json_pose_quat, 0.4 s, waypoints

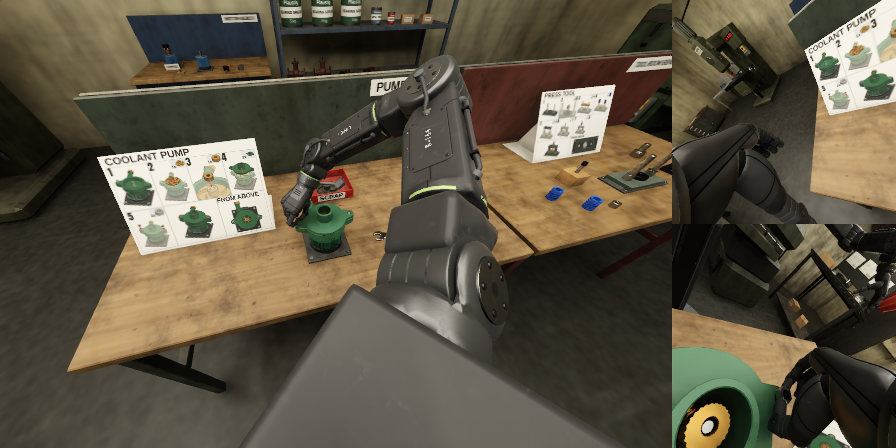R 439 -369 119, 12 6 -99, 4 100 6, 5, tips 14 25 90, 15 49 92, 6 36 57, -8 34 51, -17 33 46. L 559 103 305, 0 0 -100, -100 0 0, 81, tips 13 10 103, 18 -89 104, 3 -90 105, -11 -90 102, -24 -88 86. Base. Head -56 48. Camera 99 -66 598, 38 -56 -74, -83 -56 0
{"right": {"position": [0.439, -0.369, 0.119], "rotation": [0.061, 0.020, 0.998, 0.030], "gripper": 0.005, "thumb": [0.014, 0.025, 0.090], "index": [0.015, 0.049, 0.092], "middle": [0.006, 0.036, 0.057], "ring": [-0.008, 0.034, 0.051], "little": [-0.017, 0.033, 0.046]}, "left": {"position": [0.559, 0.103, 0.305], "rotation": [0.000, 0.707, -0.707, -0.001], "gripper": 0.081, "thumb": [0.013, 0.010, 0.103], "index": [0.018, -0.089, 0.104], "middle": [0.003, -0.090, 0.105], "ring": [-0.011, -0.090, 0.102], "little": [-0.024, -0.088, 0.086]}, "base": [0.000, 0.000, 0.000], "head": [-0.970, 0.830]}

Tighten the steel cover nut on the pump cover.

{"right": {"position": [0.438, -0.372, 0.119], "rotation": [0.023, 0.482, 0.875, 0.027], "gripper": 0.000, "thumb": [0.015, 0.033, 0.086], "index": [0.017, 0.039, 0.086], "middle": [0.006, 0.037, 0.053], "ring": [-0.008, 0.034, 0.048], "little": [-0.018, 0.033, 0.044]}, "left": {"position": [0.559, 0.102, 0.305], "rotation": [0.000, 0.707, -0.707, -0.002]}, "head": [-0.969, 0.830]}
